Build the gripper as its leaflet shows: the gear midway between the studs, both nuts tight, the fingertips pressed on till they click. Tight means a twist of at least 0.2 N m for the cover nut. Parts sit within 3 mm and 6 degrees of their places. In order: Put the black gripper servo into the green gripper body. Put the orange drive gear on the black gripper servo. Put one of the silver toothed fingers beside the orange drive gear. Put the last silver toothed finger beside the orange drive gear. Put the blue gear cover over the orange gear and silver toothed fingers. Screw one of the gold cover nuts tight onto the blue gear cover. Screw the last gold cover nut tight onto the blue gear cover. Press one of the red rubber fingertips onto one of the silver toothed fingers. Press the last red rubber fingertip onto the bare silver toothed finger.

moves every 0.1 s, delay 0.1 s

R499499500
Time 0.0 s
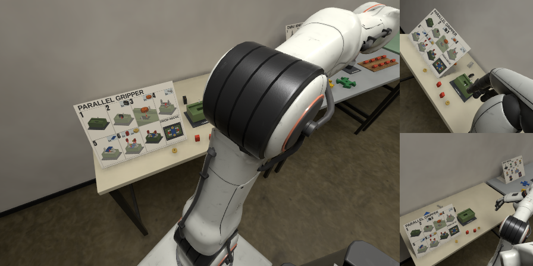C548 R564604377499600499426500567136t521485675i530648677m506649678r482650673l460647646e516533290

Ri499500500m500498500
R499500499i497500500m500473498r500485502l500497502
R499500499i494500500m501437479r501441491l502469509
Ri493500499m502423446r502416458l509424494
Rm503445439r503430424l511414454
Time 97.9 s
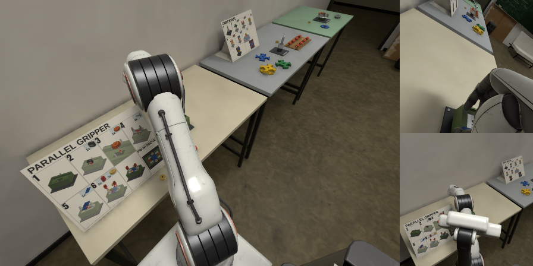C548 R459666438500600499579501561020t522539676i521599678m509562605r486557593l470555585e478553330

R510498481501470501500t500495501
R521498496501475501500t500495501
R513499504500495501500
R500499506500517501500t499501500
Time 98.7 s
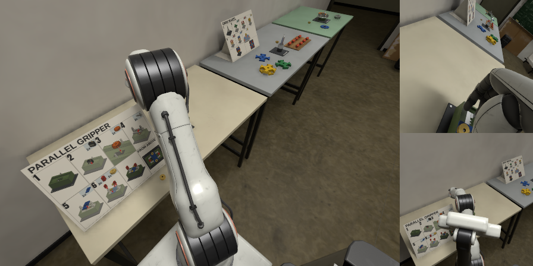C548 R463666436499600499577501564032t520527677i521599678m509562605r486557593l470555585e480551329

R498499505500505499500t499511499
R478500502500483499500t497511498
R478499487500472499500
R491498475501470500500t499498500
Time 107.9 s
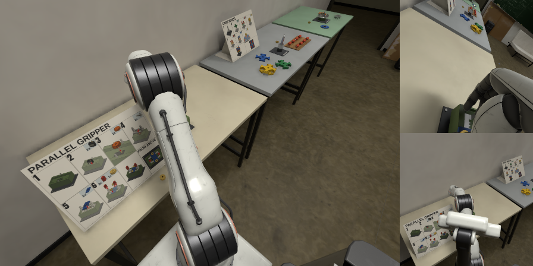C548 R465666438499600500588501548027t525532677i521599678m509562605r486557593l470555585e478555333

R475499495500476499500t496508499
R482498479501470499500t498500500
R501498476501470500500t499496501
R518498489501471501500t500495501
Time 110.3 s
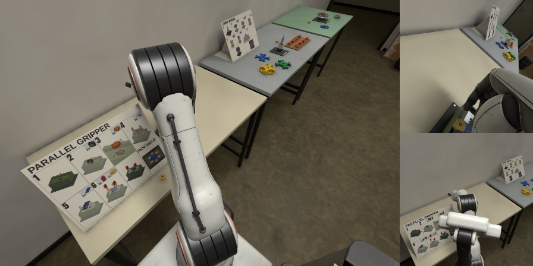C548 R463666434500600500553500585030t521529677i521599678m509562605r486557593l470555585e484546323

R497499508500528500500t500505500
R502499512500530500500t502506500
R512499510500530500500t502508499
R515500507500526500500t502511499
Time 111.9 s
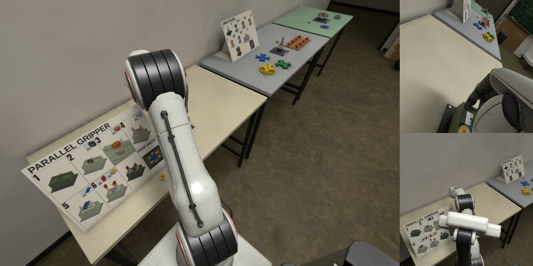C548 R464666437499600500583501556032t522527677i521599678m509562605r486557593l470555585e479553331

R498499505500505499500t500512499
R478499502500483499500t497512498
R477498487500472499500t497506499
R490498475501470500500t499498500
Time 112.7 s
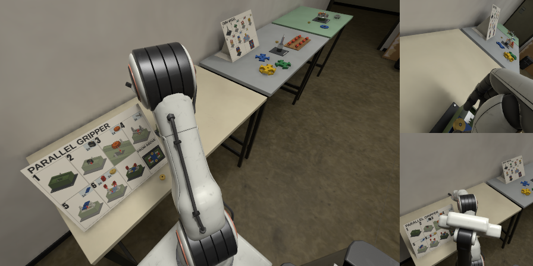C548 R463666434499600500552501585030t521529677i521599678m509562605r486557593l470555585e484546323

R497500508500528500500t500505499
R502499512500531500500t502506499
R512499511500530500500t502508499
R515499507500526500500t501511498
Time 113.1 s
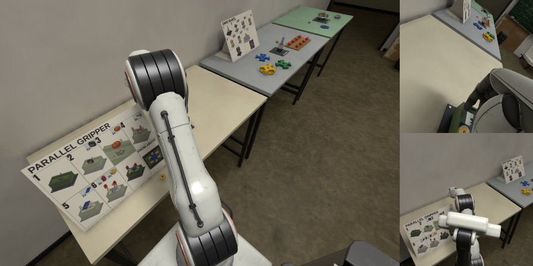C548 R464666437499600500583501556032t523527677i521599678m509562605r486557593l470555585e479553331

R498499504500505499500t499512498
R478499501500483499500t497511498
R477498487500472499500
R491499475501470500500t499498501
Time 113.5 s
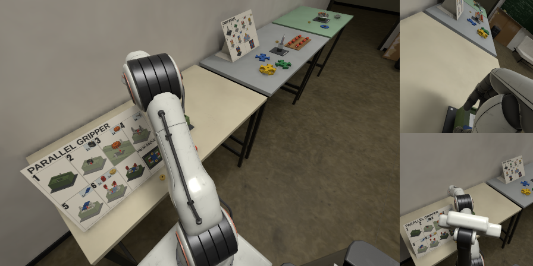C548 R459666437500600499575500566020t522539675i521599678m509562605r486557593l470555585e478552329

R509498482501470500500t500495501
R520498497501475500500t500495501
R513499504500496501500
R501499505500517501500
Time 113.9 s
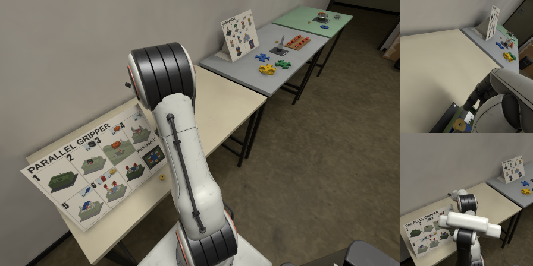C548 R463666434500600500553500585029t522530677i521599678m509562605r486557593l470555585e484546323

R497499509500527501500
R502499512500530500500t501506499
R512499510500531500500t502508499
R515499507500526500500t501511499
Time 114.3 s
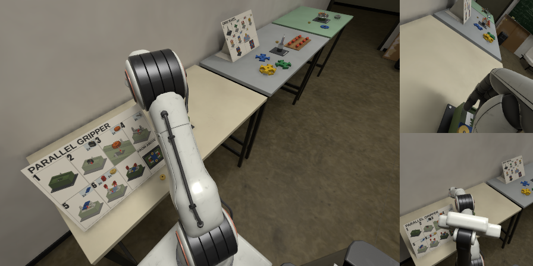C548 R464666437499600500583501556032t522527677i521599678m509562605r486557593l470555585e479553331

R498499505500505499500t499512498
R478499502500483499500t497512498
R477499487500472499500t497506499
R490499474500470500500t499498500
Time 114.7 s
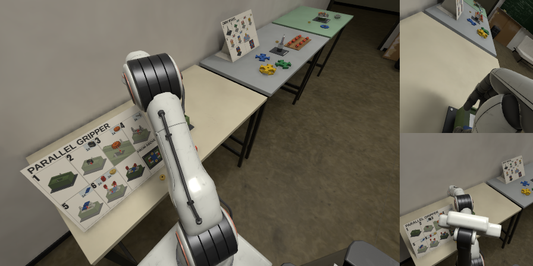C548 R460666438500600500579500562020t522539675i521599678m509562605r486557593l470555585e477555332

R509498481501470500500t500495501
R521498497501475500500t500495501
R513499505500495501500
R500499506500517501500
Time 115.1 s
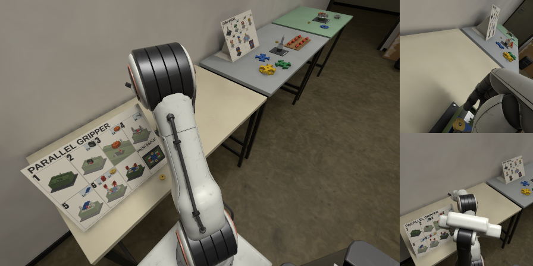C548 R463666434500600499552501585030t521530677i521599678m509562605r486557593l470555585e484546323

R497499509500528501500
R502499511500530500500t502506499
R512499510500530500500t503508499
R515499507500526499500t502511499
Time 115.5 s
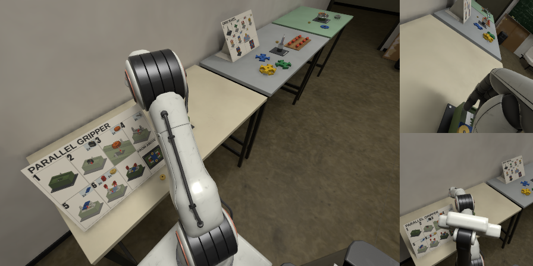C548 R464666437499600500583501556033t522526677i521599678m509562605r486557593l470555585e479553331

R498499505500505499500t500513498
R478499502500483499500t498514498
R477498487500472499500t498505499
R490498475501470500500t499497500
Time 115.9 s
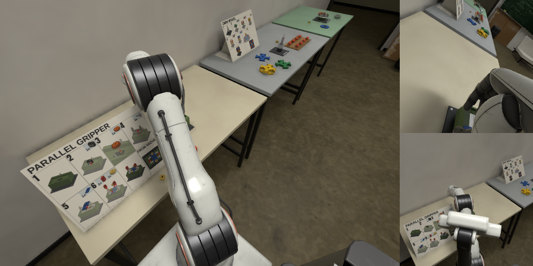C548 R459666437500600499575500566020t522539676i521599678m509562605r486557593l470555585e478553329

R510498482501471501500t499495501
R521498497501475501500
R513499504500495501500
R500499505500517501500
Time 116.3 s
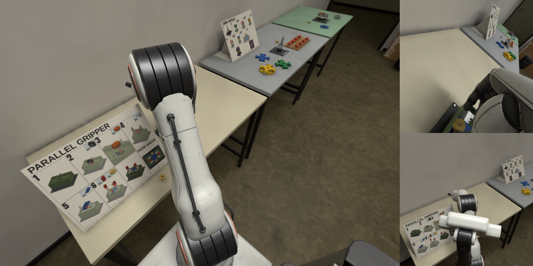C548 R463666434500600499553501585029t521530677i521599678m509562605r486557593l470555585e484546323

R496499509500528500500
R501499512500530500500t504506499
R512499510500530500500t502508499
R516499506500525499500t501510498
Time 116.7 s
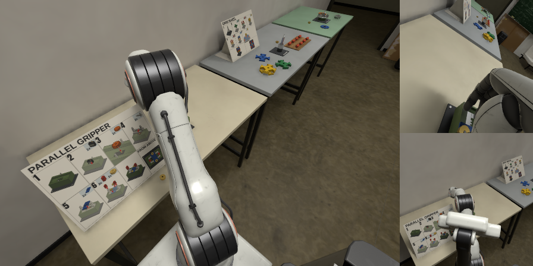C548 R464666437499600500583501556031t524528677i521599678m509562605r486557593l470555585e479553331

R498499504500505499500t498510498
R478500504500486499500t496509498
R478499502500485499500t497503500
R491499500500493500500t499498501
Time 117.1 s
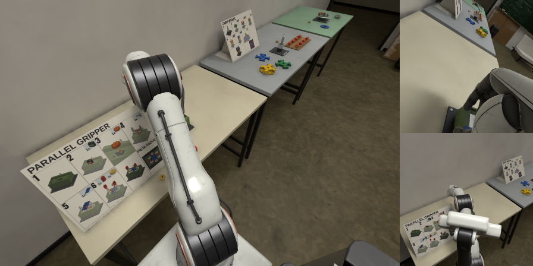C548 R459666439500600499580500560021t522538675i521599678m509562605r486557593l470555585e477555332

Rt500496501
R501498499t500496501
hold
R500499499
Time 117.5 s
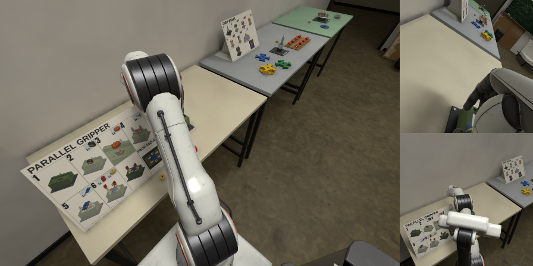C548 R459666439500600500579501561025t521534677i521599678m509562605r486557593l470555585e477555332

R499499492501494500500
R498499477501482500500
R505498476501473500500
R518498489500470500500
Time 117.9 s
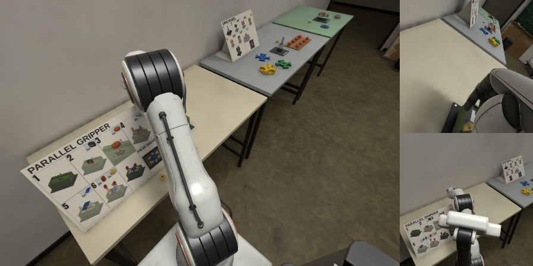C548 R459666433500600500563500578025t521534677i521599678m509562605r486557593l470555585e481548324

R518499502500484500500
R505499505500508501500
R496499507500524501500
R498499511500529500500t502505499
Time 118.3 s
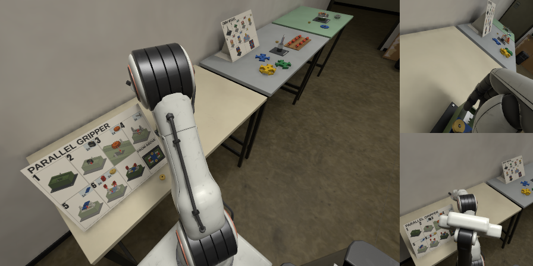C548 R462666435499600500564501577030t519529677i521599678m509562605r486557593l470555585e482548325

R507499512500530500500t503507499
R517499509500530500500
R509500505t500509498
R486500504499494499500t497511498
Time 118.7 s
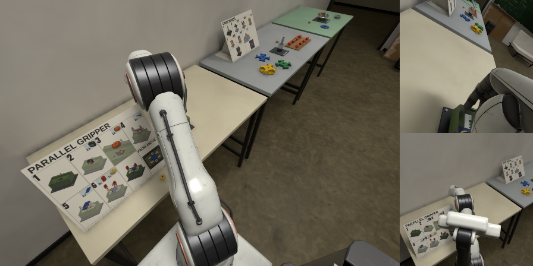C548 R465666438499600501588501548026t525533677i521599678m509562605r486557593l470555585e478555333

R474499495500476499500t496506499
R482498479501470499500t498500500
R501498476501470500500t499496501
R518498490501471500500
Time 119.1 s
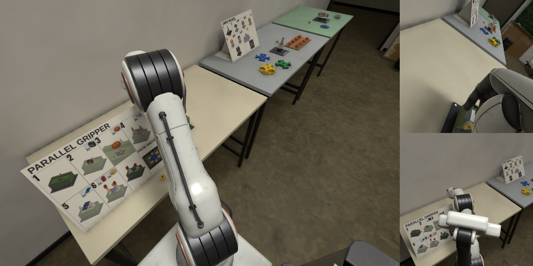C548 R459666433500600500563500578022t521537676i521599678m509562605r486557593l470555585e481548324

R519499502
R505499505500507501500
R497498507500524501500
R499499511500530500500
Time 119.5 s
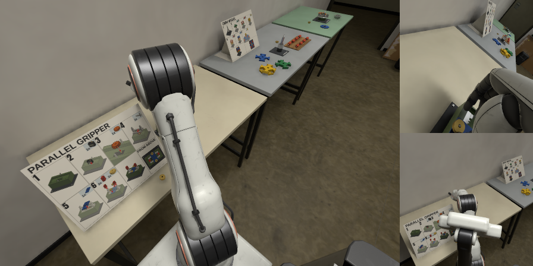C548 R462666435499600500564501577031t519528677i521599678m509562605r486557593l470555585e482548325

R507499512500530500500t503507499
R516500509500530500500t503509499
R510499506500518500500t501511498
R490500506500496499500t498512498
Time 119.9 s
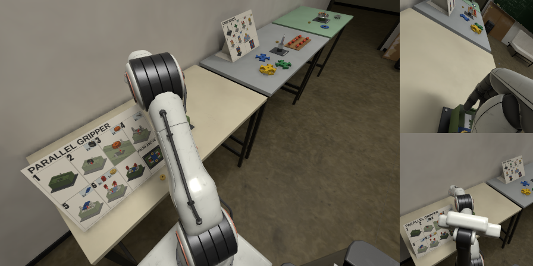C548 R465666438499600500588501547026t525534677i521599678m509562605r486557593l470555585e478555333

R478499499500480499500t497506499
R481498485500474499500t498499500
R493497476501482499500t499496501
R503497476502497499500t499495501
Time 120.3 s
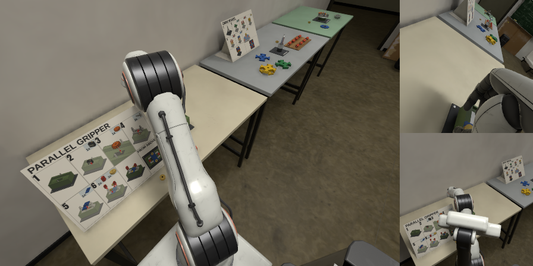C548 R459666434501600500571500571022t522537676i521599678m509562605r486557593l470555585e479550327

R506498484502505500500
R504499493501505500500
hold
hold
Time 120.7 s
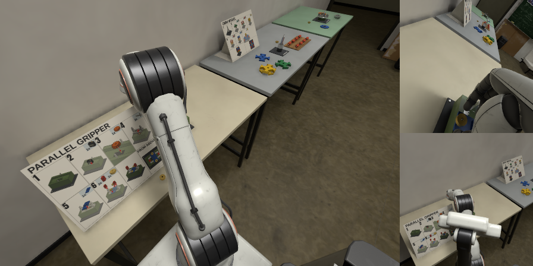C548 R460665431501600502574498567025t521534677i521599678m509562605r486557593l470555585e479548324

hold
R501500499t500505500i500496500
R501501499
Rt500505500
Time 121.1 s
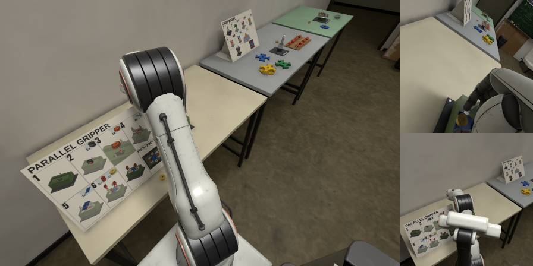C548 R460666431501600502574498567020t521537677i522597678m509562605r486557593l470555585e479549325

Rt500504500i500496500
hold
Rt500499500i500499500
Rt500503499i500497499m500500499r500501499l500500499
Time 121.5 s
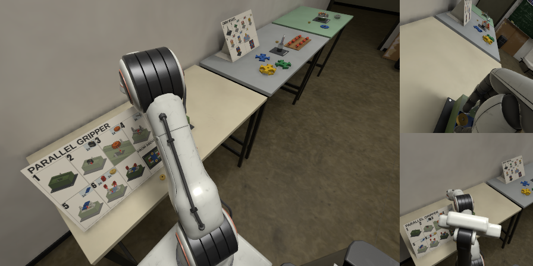C548 R460666431501600502574498567014t521541676i522592677m509562605r486557593l470555584e479549325

Rt500501500i500499500m499500500r500501500l501500500
Rt500503500i500498500l500500499
Rt500506499i500494499m500500497r500500497l500501497
Rt501511497i501489497m500500495r500500496l501500496
Rt500498500i499501500m500500501r500500501l500500501
Rt500495501i499504501
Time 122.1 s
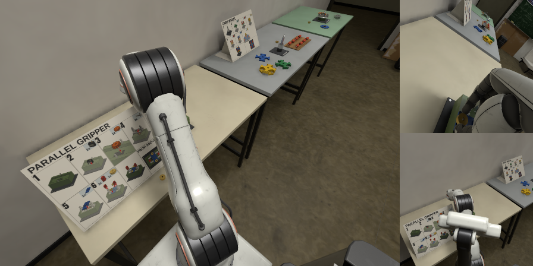C548 R460666430501600502574498567008t522546676i522588677m509562601r486557590l470556581e479549325

Ri499505502
Rt501509498i501492498m500500499r500500499l501500500
R501499499t502523493i503478493m500500496r500500496l501501496
Rt500504500i500496500m500500501r500500501l501500501
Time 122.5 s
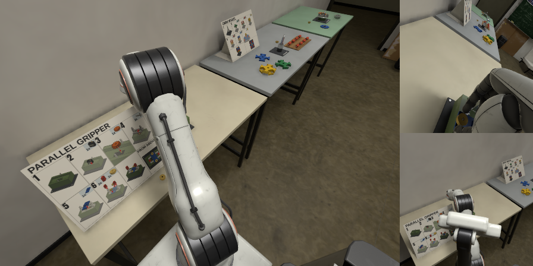C548 R460666431501600502574498567008t522545676i522588677m509562604r486557593l470556584e479549325

Rt500503500i500498500m500500501r500500501l500500501
Rt501515496i502486496m500500498r500500499l500500499
Rt502528490i504474490m500500495r500500496l501500496
Rt502529489i504473489r500500496l501501496
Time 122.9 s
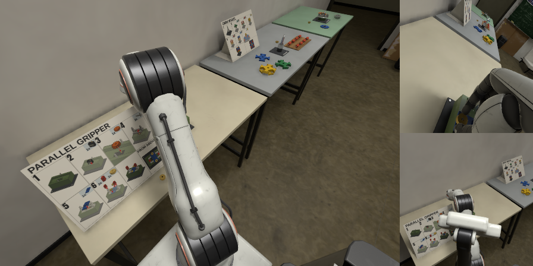C548 R460666430501600502574498567007t522546676i522586677m509562602r486557591l470556582e479548325

Rt502530489i505472489m500500495r500500496l501501496
Rr500500496l501501497
Rm500500496r500501496l500501497
Rm500500496r500501496l500501497
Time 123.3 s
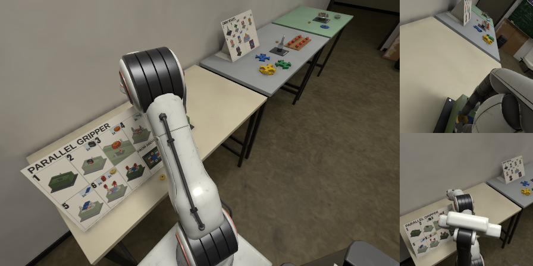C548 R460666430501600502575498567006t522547676i522586677m509562597r486557586l470557578e479548325

R501499499499503500500
R501499499499508500500m500500496r499501496l500501497
R500500499500512500500m500501496l500501497
R501500499500514500500
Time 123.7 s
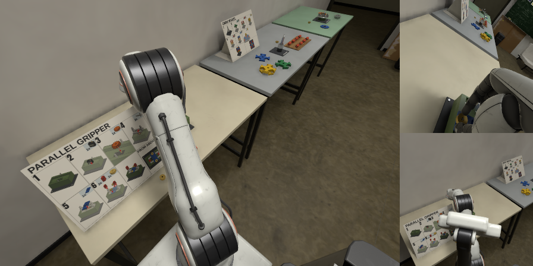C548 R460666430501600501580499560006t521547676i522586677m509562592r486558582l469559574e478550326

R501500499500515500500m500502498r500502498l500501499
R501500499500515499500
R501500499500514499500
R500501499500514498500t507530489r499501499
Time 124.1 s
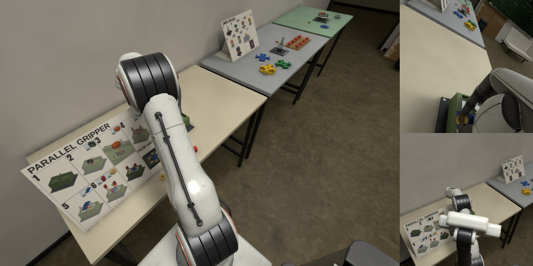C548 R460666431502600501591498542006t518547676i523585677m509564589r486560579l469560572e475555331

R500501498500515498500
R500501498500514498500
R501501498500514498500
R501502499500515498500
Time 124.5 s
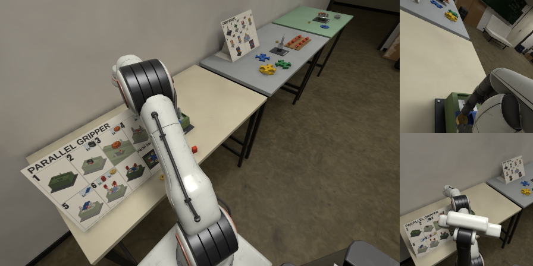C548 R460666430505600501598495521006t518547676i523585677m509564589r485561579l469560572e471561335

R500502499499515499500
R501502499499514499500t509530489i504474490r500501500
R501502499499514500500
R501502499500515500500
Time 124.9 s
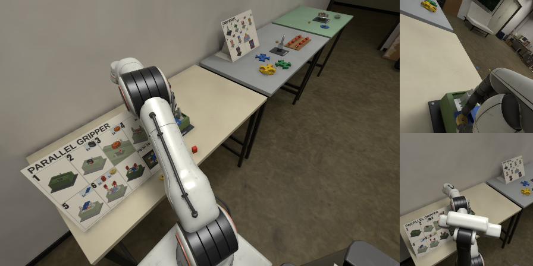C548 R460666431507600500600493500006t518547676i523585677m509564589r485561579l469560572e469568341

R501502499500515500500t510530489
R501502499499515500500
R501502499499511501500t511531489
R501502498500506501500
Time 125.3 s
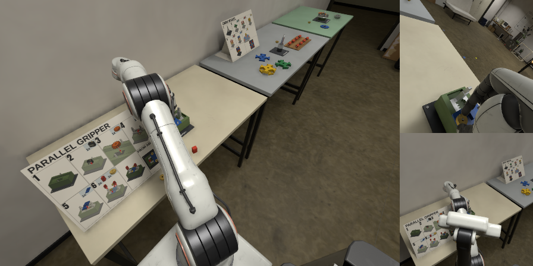C548 R460666431507600498597493479006t517547676i522585677m509564589r486561579l469560572e468575345

R501502498
Rt513531489i504475490
hold
Rt507516496i502487496
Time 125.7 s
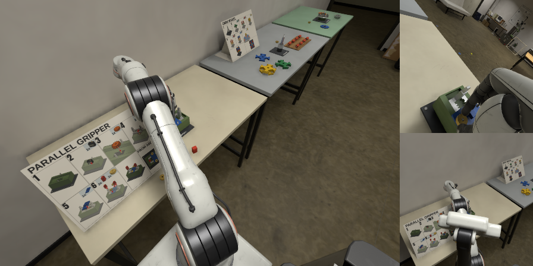C548 R460666431507600499597493476006t517547676i522585677m509564589r486561579l469560572e468575346

R501500499t499500500i501500500
R501499499t499499500i500501500
Rt500499500i500502500
Rt500499500i499502500
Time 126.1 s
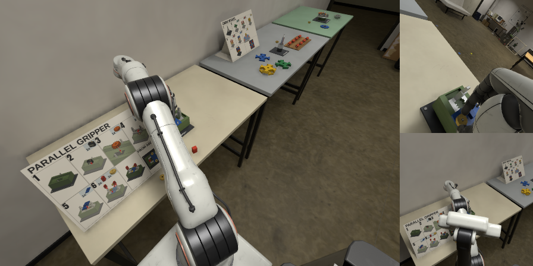C548 R460666430507600498597493476010t516545676i523587677m509564589r486561579l469560572e468575346

Rt501498500i500502500
Rt501498499i500502500
R500492499t502493499i500506500m500500503r500499502l500499502
R500480499500499500500t503493500i499510501m500497506r500498506l501497504
R494469498500495500500m500498511r501495507l501497508
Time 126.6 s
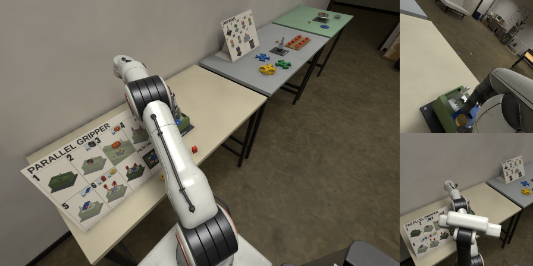C548 R460664430506600498597493476017t518540675i523592677m509564591r486560581l468559573e469574345

R485464495500490500500t502498501i499503501m499500507r500498508l501499504
R474462493500483500500m500500504l500500502
R466464492500477499500t501500501m500500503r500501505l500500502
R460465490500472499500m500500503r500500503
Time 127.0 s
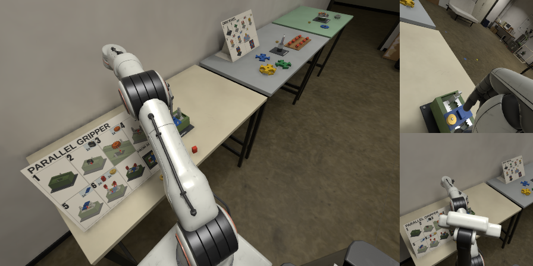C548 R452648429506600499600494495023t520536676i522598678m509562600r486557589l469557579e466565337

R457466489500471500500t501500500m499500503r500500503l501500502
R457465489500471501500m499500503r500500502l501500502
R458466490501471501500m500500503l500500502
R458466490501470501500
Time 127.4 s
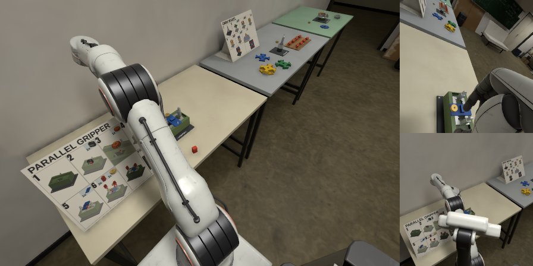C548 R434634425507600501592493538022t521536677i522598678m509562603r486557593l470557582e465556325

R459467489500470501500l500499502
R462469485500470501500
R470473477501471501500l501499501
R479478469501472502500
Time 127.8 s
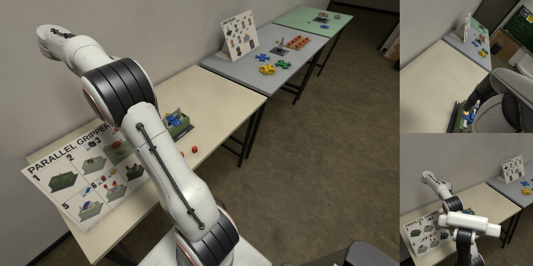C548 R416621420506600503566494575022t521536677i522598678m509562605r486557593l469556584e468547314

R488482461500473502500
R494487457500474502500
R497489454500474502500
R499490452499474501500
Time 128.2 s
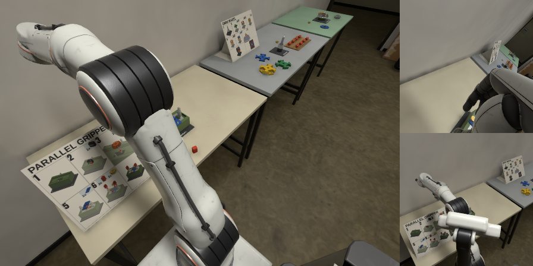C548 R410614404503600506531494595022t521536677i522598678m509562605r486557593l470556584e482536297

R499489452499474501500
R499489453499474501500
R499490453499474501500
R499490453499474501500
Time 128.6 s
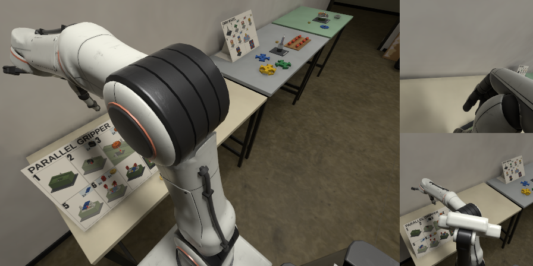C548 R408610384501600506491494599022t521536677i522598678m509562605r486557593l470555584e499531282

R499490455498475501500
R499491461498478501500
R499494471498484501500
R500497483498490500500
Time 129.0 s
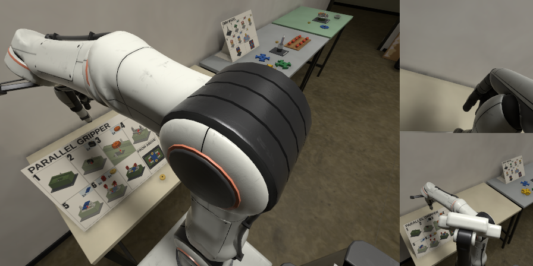C548 R407606366499600506458494590022t521536677i522597678m509562605r486557593l470555584e511531273

R500498493
R501500499
hold
hold
